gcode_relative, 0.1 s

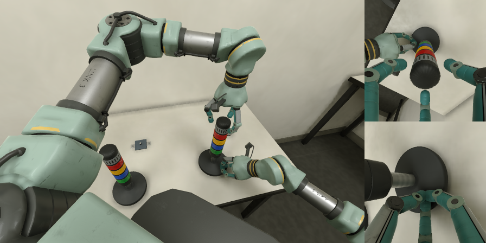R 478 38 774, 20 62 -76, -23 -72 -65, 0, tips 0 -5 147, 6 3 146, -4 3 146. L 493 88 1018, 0 0 -100, -29 96 0, 68, tips 0 42 147, 36 -21 146, -36 -21 147. Base. Head 28 45. Camera 96 38 1393, 62 33 -71, 47 -88 0

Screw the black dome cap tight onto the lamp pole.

T1 G91 G1 X0.0 Y0.0 Z0.0 A0.0 B0.0 C0.0 S50.2
T2 G91 G1 X0.0 Y0.0 Z0.0 A-0.1 B0.2 C0.7 S68.3
